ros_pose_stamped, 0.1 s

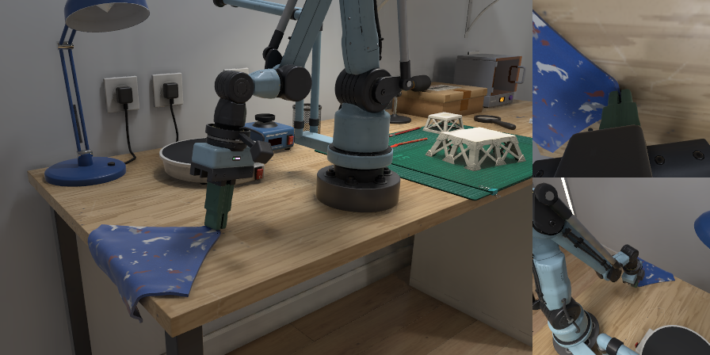R 302 -30 772, 19 0 -98, -96 -22 -18, 3. Camera 674 582 1084, -58 -75 -32, -79 61 0
pose: {position: {x: 0.3023, y: -0.0299, z: 0.7721}, orientation: {x: -0.777, y: 0.622, z: -0.073, w: 0.059}}
gripper: {position: 0.0026}

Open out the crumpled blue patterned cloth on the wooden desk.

pose: {position: {x: 0.2550, y: -0.0304, z: 0.7732}, orientation: {x: -0.780, y: 0.624, z: -0.042, w: 0.032}}
gripper: {position: 0.0006}
